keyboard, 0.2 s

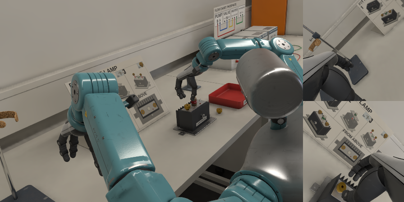R 96 457 1103, 0 100 0, -70 0 71, 34, tips 15 23 124, 24 71 125, 6 71 125. L -187 371 569, 0 100 0, 75 0 -66, 96, tips 15 12 123, 21 -106 124, 4 -106 125. Base. Camera 603, -4 39 92, 99 10 0

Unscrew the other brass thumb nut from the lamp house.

R> r1 x1
